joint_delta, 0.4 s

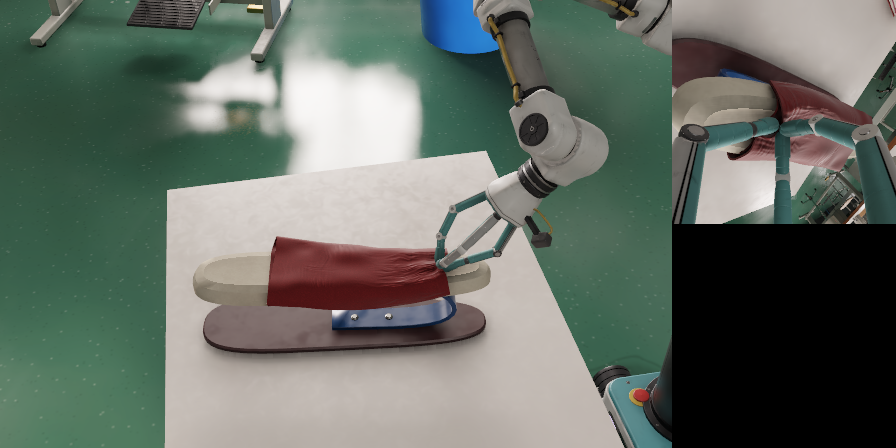R joints 121 17 -112 117 -114 79 -69, 554 -1 166, 63 -9 -77, 76 -10 64, 1, tips 0 -13 201, 4 0 195, -4 1 195. Torso joints 280. Base. Camera 824 988 1142, -8 -75 -66, -99 14 -5

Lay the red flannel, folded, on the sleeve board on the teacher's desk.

R501505499503500499498503t500505499i508508504m491507504 B500500500
